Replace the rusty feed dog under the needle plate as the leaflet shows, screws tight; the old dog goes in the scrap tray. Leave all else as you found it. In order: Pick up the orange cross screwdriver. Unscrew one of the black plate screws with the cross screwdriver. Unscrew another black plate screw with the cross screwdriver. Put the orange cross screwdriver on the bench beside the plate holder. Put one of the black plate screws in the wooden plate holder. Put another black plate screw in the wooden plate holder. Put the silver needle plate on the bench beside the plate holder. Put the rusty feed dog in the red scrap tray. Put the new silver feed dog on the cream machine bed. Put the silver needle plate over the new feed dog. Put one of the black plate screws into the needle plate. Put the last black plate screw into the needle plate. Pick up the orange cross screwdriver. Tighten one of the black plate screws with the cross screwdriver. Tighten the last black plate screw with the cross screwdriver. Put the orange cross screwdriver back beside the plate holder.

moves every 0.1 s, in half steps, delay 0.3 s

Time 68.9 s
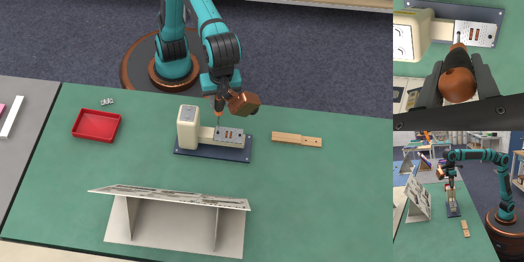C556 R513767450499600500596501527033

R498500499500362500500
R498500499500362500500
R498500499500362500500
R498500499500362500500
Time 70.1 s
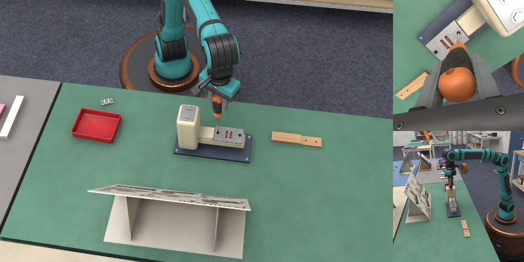C556 R512767449500600501409500541033

R499482502
R500478506497496501500
R500482506
hold
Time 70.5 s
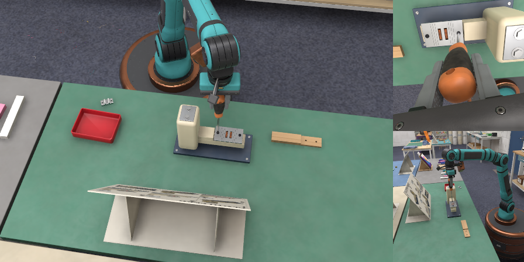C556 R512766449500600501400500500033

hold
hold
R497496503
hold
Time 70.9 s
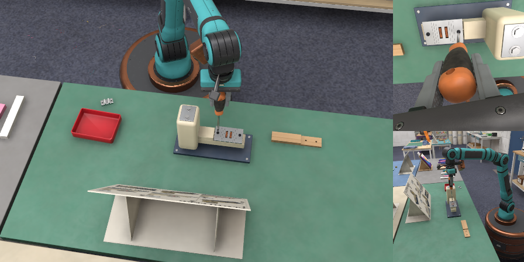C556 R513764449499600500400499500033

hold
R497496501500544500500
R497498501500586500500
R496498500501622498500
R496498505499632497500
R494496504499636497500
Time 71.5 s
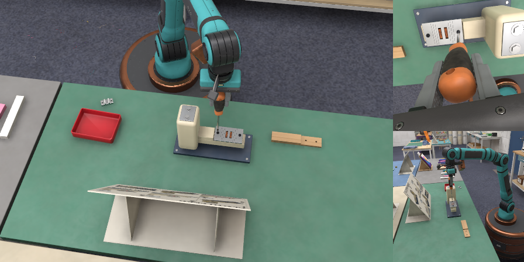C556 R512764449499600500401499511033

R498496506498638499500
R499496502500638500500
R499498502500638500500
R499498502500636500500
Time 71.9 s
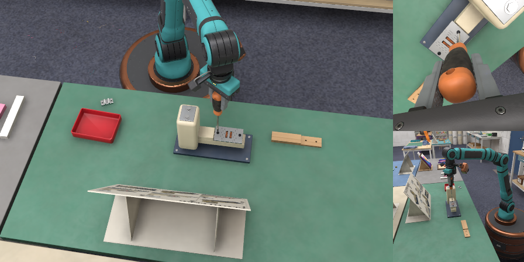C556 R512764450500600500442500582033

R498496506498636499500
R498496506498636499500
R498496506498638499500
R499496504498638499500
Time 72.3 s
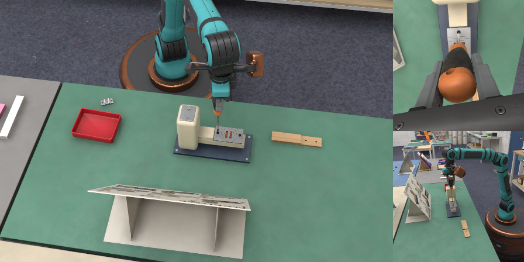C556 R512765450499600501517499599033

R499498504498638499500
R499496504498638499500
R498496506498636499500
R499496502500636500500
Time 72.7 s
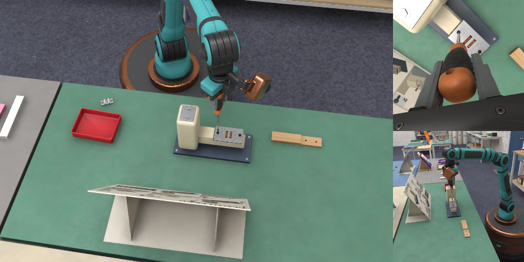C556 R512765450500600501576500565033

R499496502500636500500
R504496501499638502500
R501496503499638502500
R501496503499638502500
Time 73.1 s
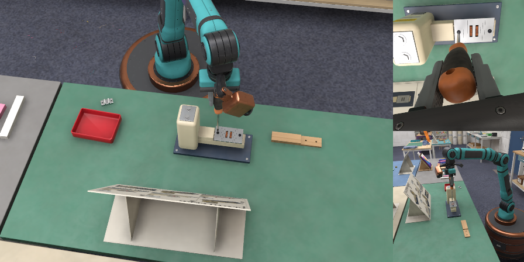C556 R512764450501600500599499483033

R497496501500638500500
R498498499500638500500
R499498502500630500500
R499504502500594500500
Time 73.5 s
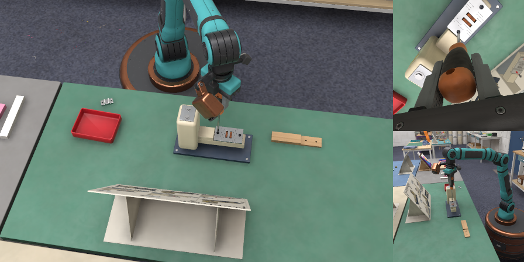C556 R513764450500600500558500418033

R499508504
R497512503
R497512501500496500500
R497508501500458500500
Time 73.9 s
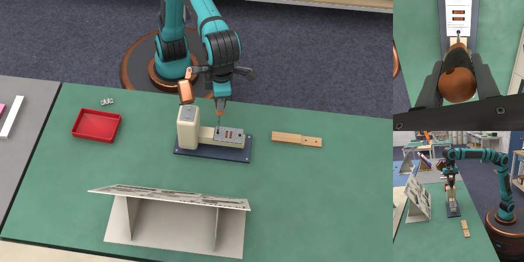C556 R513765450500600499504499400033

R497502503500414500500
R497502503500380500500
R497500503500366500500
R499500504499364502500
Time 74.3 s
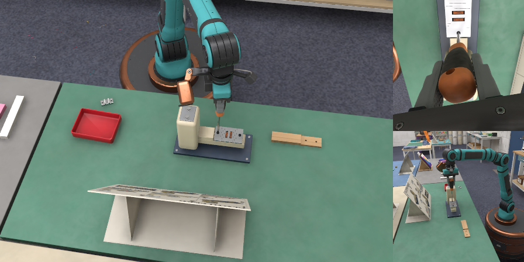C556 R513767450500600500512500401033

R499500504499362502500
R497500503500362500500
R497500503500362500500
R495500502500362500500
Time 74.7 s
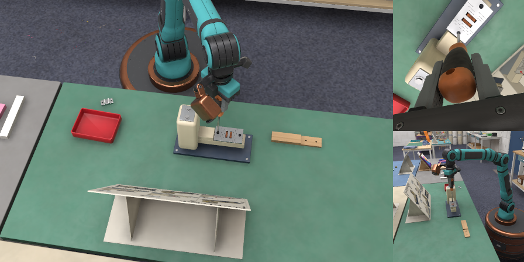C556 R513767450500600500582500442033

R495500502500362500500
R495500502500362500500
R495500502500362500500
R496500500500362500500
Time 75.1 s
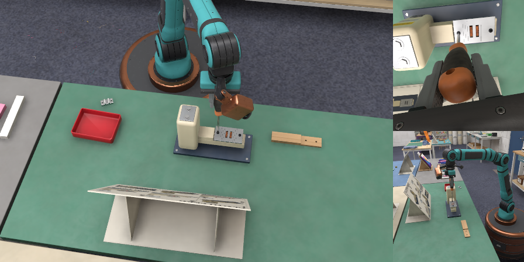C556 R512767450500600500599500517033

R496500500500362500500
R499500497502362501500
R499500497502362501500
R498500499500362500500
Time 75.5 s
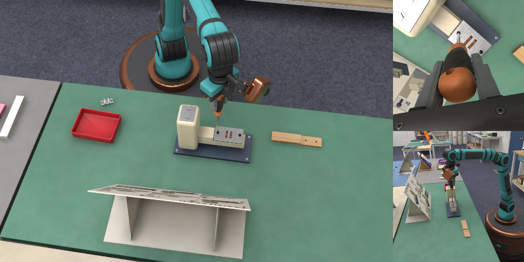C556 R512767450500600500565500576033

R498500499500362500500
R500500500500362500500
R498500499500362500500
R500500500500362500500
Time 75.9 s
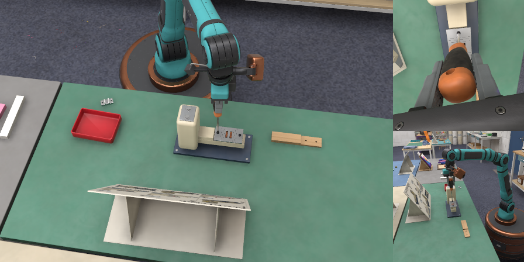C556 R512767450500600501493499600033

R499500502500362500500
R500500500500362500500
R501500503499368502500
R499494502500406500500
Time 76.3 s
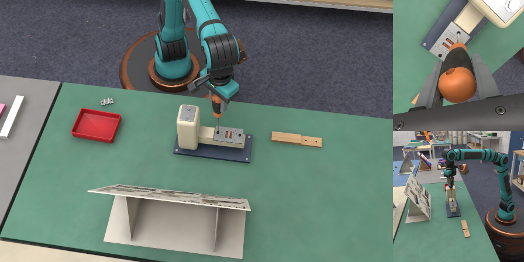C556 R512767449500600501418500558033

R496488505498448499500
R496482505
R496478505
hold
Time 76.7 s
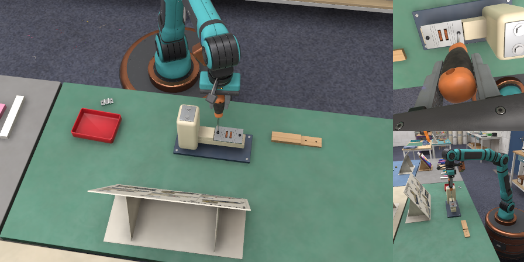C556 R512767449500600501400500504033

hold
hold
R499496502
hold
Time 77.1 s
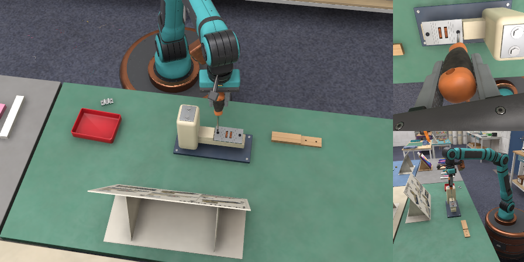C556 R512764449500600500400500500033

hold
R499496504500544500500
R497496503500588500500
R497496503500622500500
R497496503500632500500
R499496504500636500500
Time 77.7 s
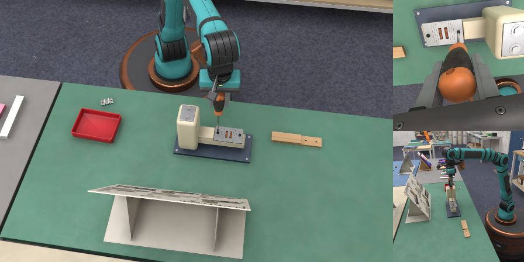C556 R512764449500600500401500511033

R499496504500638500500
R498498506498638499500
R499498504498636499500
R499496504498636499500
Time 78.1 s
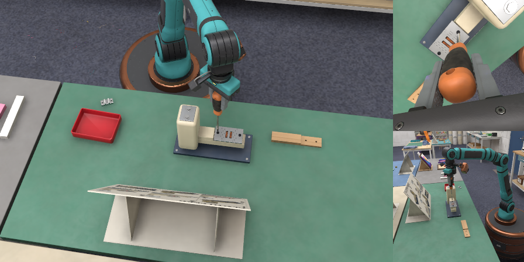C556 R512764450499600500435499576033

R499496504498636499500
R499496504498638499500
R499496504498638499500
R499496504498638499500
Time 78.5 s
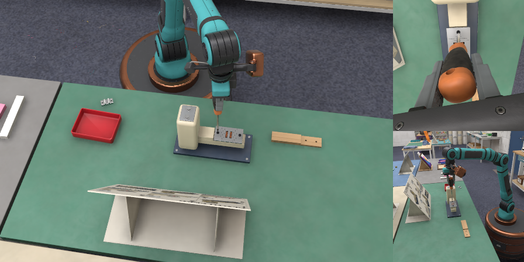C556 R512764450499600501507500600033

R499496504498638499500
R499496504498638499500
R499496504498636499500
R499496502500636500500
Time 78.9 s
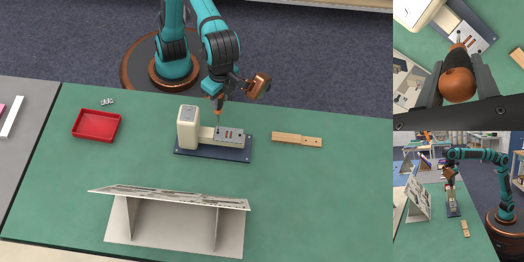C556 R512764450500600500582500557033

R499498502500636500500
R499498502500638500500
R499498502500638500500
R501496503499638502500
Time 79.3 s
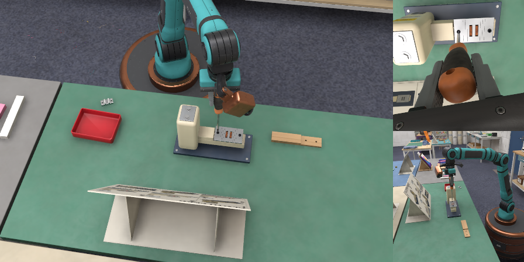C556 R512764450500600500600500493033

R501496503499638502500
R499496502500636500500
R497498501500630500500
R497504501500594500500
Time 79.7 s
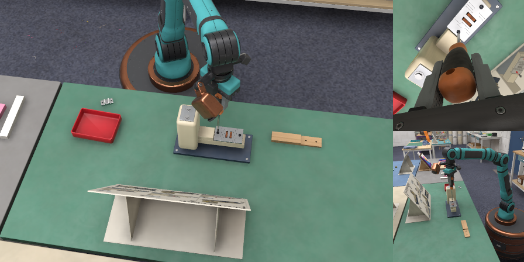C556 R513764450500600500557500418033

R499510502
R499512502
R499510504500496500500
R497506503500458500500
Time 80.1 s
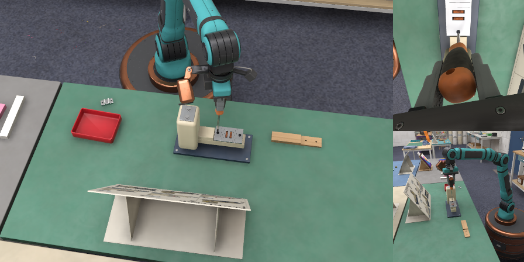C556 R513765450500600499504499400033

R499502504500414500500
R497502503500382500500
R497502503500366500500
R497500503500364500500
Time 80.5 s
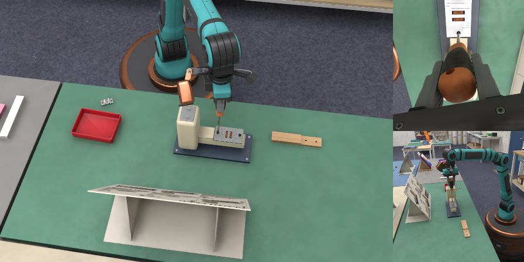C556 R513767450500600499512499401033

R497500503500362500500
R495500502500362500500
R495500502500362500500
R495500502500362500500
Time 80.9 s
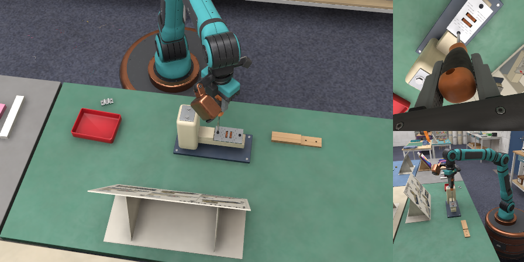C556 R513767450500600500576500435033

R496500500500362500500
R496500500500362500500
R496500500500362500500
R497500501500362500500
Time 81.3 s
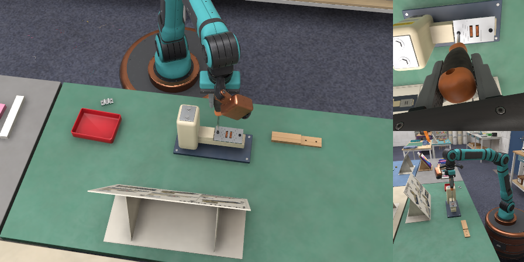C556 R512767450500600500600500507033

R498500499500362500500
R498500499500362500500
R497500501500362500500
R498500499500362500500
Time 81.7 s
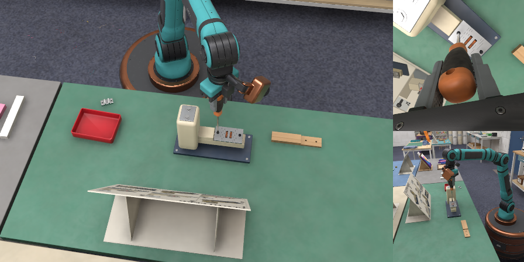C556 R512767450500600500558500582033

R498500499500362500500
R498500499500362500500
R498500499500362500500
R497500503498362499500
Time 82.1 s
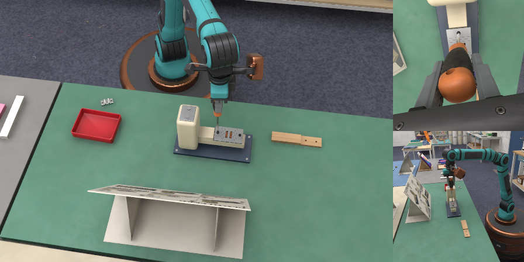C556 R512767450500600500493500600033

R501500503499362502500
R501500503499362502500
R501500503499368502500
R497496501500406500500
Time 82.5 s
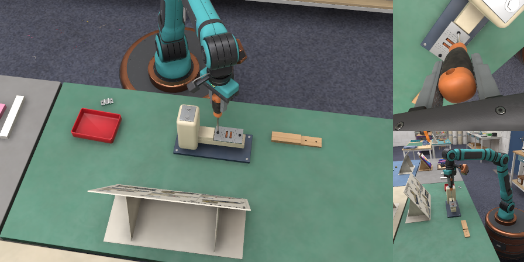C556 R512767449500600500424500565033

R497490501500448500500
R499484502
R499478504
hold
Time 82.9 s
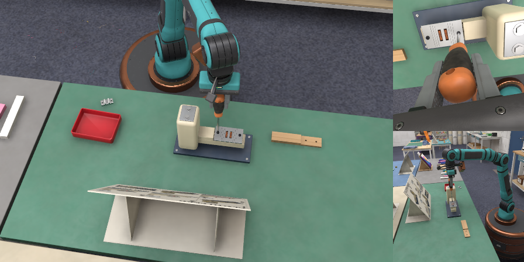C556 R512767449500600500400500502033

R497488503
hold
hold
hold
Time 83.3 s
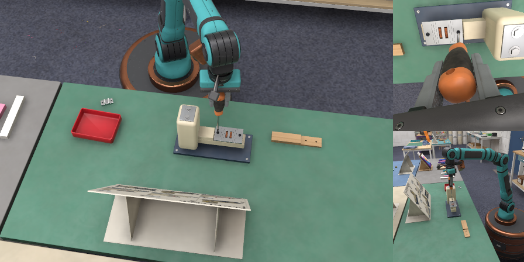C556 R512764449500600500400500500033

hold
R499496504500544500500
R497496503500588500500
R497496503500622500500
R499496502500632500500
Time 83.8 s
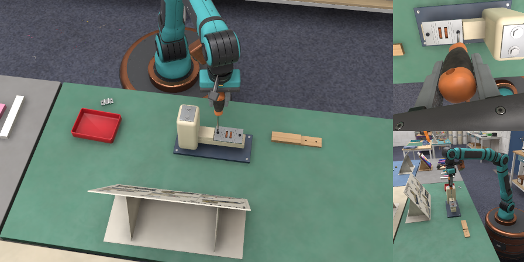C556 R512764449500600500400500500033

R498496506498636499500
R498498506498636499500
R498496506498638499500
R496496505499638497500
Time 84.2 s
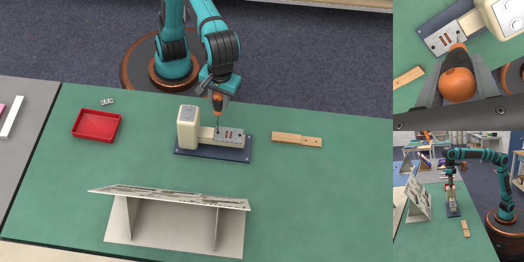C556 R512764449499600500416499554033

R497496503499638497500
R499496504498636499500
R499496504498636499500
R499498502500636500500
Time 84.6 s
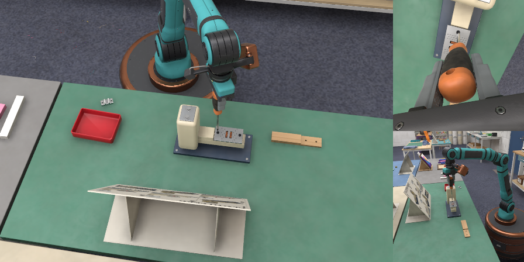C556 R512764450499600500488500599033

R499498502500638500500
R499496504498638499500
R499496504498638499500
R499496504498638499500
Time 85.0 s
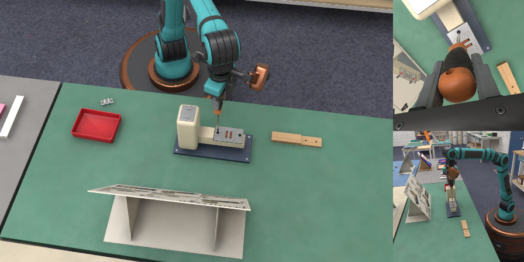C556 R512764450500600501561500579033

R499496502500636500500
R499498502500636500500
R503496503499636502500
R501496503499638502500
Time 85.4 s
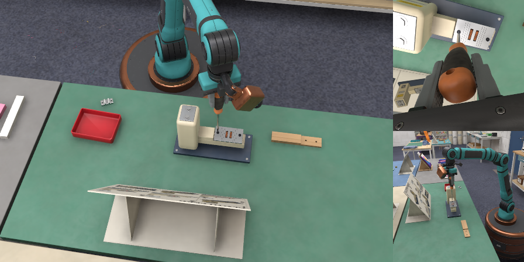C556 R512764450501600500599499512033

R501496503499638502500
R497498501500638500500
R497498501500638500500
R499498502500630500500
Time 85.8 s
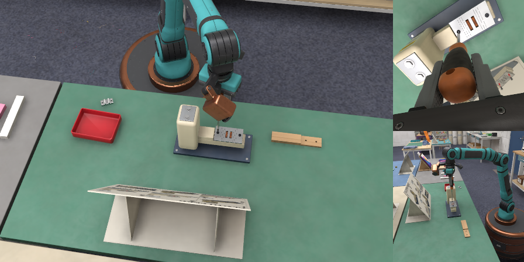C556 R513764450500600500579500439033

R499502502500594500500
R499508502
R497512501
R497512501500496500500
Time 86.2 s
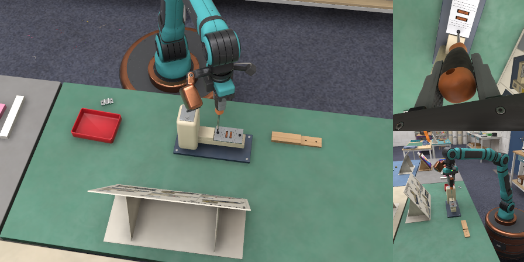C556 R513764450500600500514500401033

R499506504500458500500
R499502504500414500500
R500500504499382502500
R497500503500368500500
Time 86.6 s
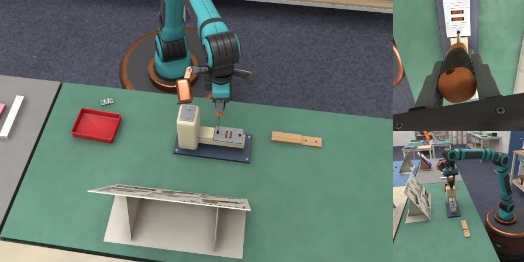C556 R513766450500600500502500400033

R497500503500364500500
R497500503500362500500
R497500503500362500500
R497500503500362500500
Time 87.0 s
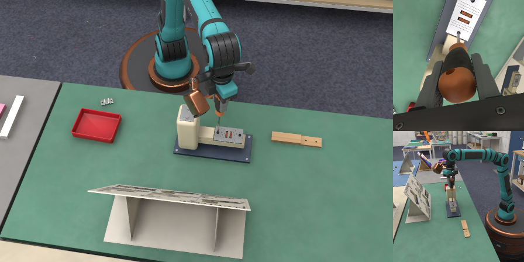C556 R513767450499600500554500416033

R494500500501362498500
R494500500501362498500
R497500501500362500500
R497500501500362500500
